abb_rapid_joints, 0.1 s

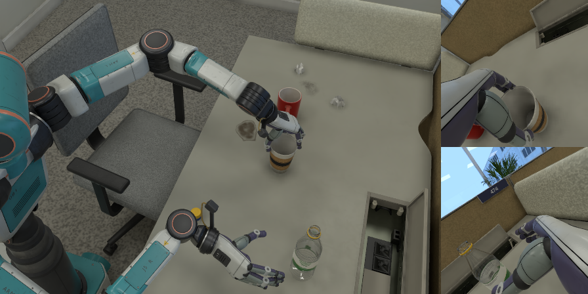R joints 80 18 -73 93 0 -76 152, 741 33 161, 76 55 -34, 59 -81 0, 93, tips 15 -10 122, 21 103 119, 4 105 123, -13 105 119, -28 102 98. L joints 117 57 -111 79 69 -62 59, 689 426 107, 0 0 -100, -87 -49 0, 77, tips 15 -1 122, 24 -94 122, 7 -93 123, -8 -29 66, -17 -31 58. Torso joints 231. Camera 772 -474 1106, -20 63 -75, 95 31 1
T_ROB_R: MoveAbsJ [80.3,18.0,-72.9,92.5,0.0,-76.5,152.1], vmax, fine, tool0;
T_ROB_R: g_MoveTo 93.1;
T_ROB_R: Set_thumb [14.7,-10.2,121.9];
T_ROB_R: Set_index [21.0,103.3,119.1];
T_ROB_R: Set_middle [4.2,105.1,122.8];
T_ROB_R: Set_ring [-12.7,105.5,119.3];
T_ROB_R: Set_little [-28.2,101.5,98.4];
T_ROB_L: MoveAbsJ [117.0,56.8,-110.7,78.9,68.9,-62.4,58.7], vmax, fine, tool0;
T_ROB_L: g_MoveTo 77.3;
T_ROB_L: Set_thumb [15.5,-1.5,122.2];
T_ROB_L: Set_index [24.0,-94.3,121.7];
T_ROB_L: Set_middle [6.6,-93.4,123.3];
T_ROB_L: Set_ring [-7.9,-28.6,66.1];
T_ROB_L: Set_little [-16.6,-31.0,57.5];
Set_torso [230.5];

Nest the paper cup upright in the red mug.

T_ROB_R: MoveAbsJ [80.3,18.1,-72.9,92.6,0.0,-76.5,152.1], vmax, fine, tool0;
T_ROB_R: Set_thumb [14.8,-10.3,121.8];
T_ROB_R: Set_index [20.9,103.2,119.0];
T_ROB_R: Set_middle [4.3,104.7,122.8];
T_ROB_R: Set_ring [-12.6,105.5,119.2];
T_ROB_R: Set_little [-28.3,101.3,98.1];
T_ROB_L: MoveAbsJ [117.8,56.9,-110.1,78.6,69.5,-63.5,57.5], vmax, fine, tool0;
T_ROB_L: g_MoveTo 61.8;
T_ROB_L: Set_thumb [16.0,-10.1,122.4];
T_ROB_L: Set_index [23.5,-88.5,122.7];
T_ROB_L: Set_middle [6.6,-91.4,123.4];
T_ROB_L: Set_ring [-8.0,-28.6,64.3];
T_ROB_L: Set_little [-16.2,-31.3,58.1];
